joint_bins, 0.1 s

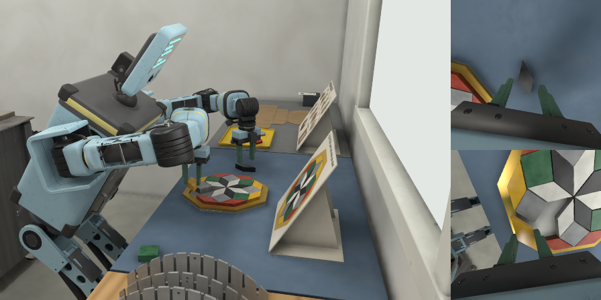R joints 137 16 -92 119 -77 85 13, 359 -10 913, 0 0 -100, 100 -1 0, 33. L joints 124 55 -84 108 93 -97 13, 500 278 901, 0 0 -100, 65 76 0, 52. Torso joints 329. Base. Camera 704 -1259 1464, -17 93 -32, 98 19 1

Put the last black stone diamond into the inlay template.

128 127 127 128 127 128 128 55 127 128 128 128 127 129 128 122 128 128 128 128
